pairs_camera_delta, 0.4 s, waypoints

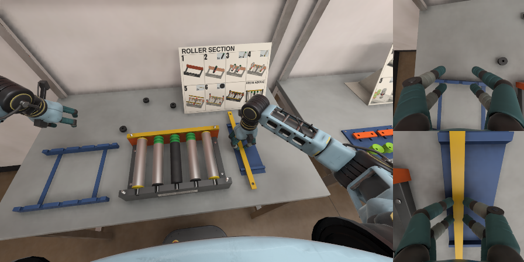R 188 55 682, 1 58 81, 99 -10 6, 12, tips 19 -15 130, 19 14 130, -19 14 130, -19 -15 130. L -478 -39 569, -22 19 96, 97 -2 23, 46, tips 18 31 131, 19 -31 131, -19 -31 131, -19 31 131. Base. Camera 613, 0 -58 -81

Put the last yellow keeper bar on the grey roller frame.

R: position x=-11 y=-33 z=-60 rotation rx=+0.6 ry=-2.3 rz=-3.2 grip=-12 thumb thumb_x=+0 thumb_y=+21 thumb_z=-11 index index_x=+0 index_y=-33 index_z=-20 middle middle_x=+0 middle_y=-33 middle_z=-20 ring ring_x=+0 ring_y=+33 ring_z=-20 | L: position x=+0 y=+0 z=+0 rotation rx=+0.0 ry=+0.0 rz=+0.0 grip=+1 index index_x=+0 index_y=+1 index_z=+0 middle middle_x=+0 middle_y=+0 middle_z=+0 | base forward=+0 left=+0 turn_left=+0.0
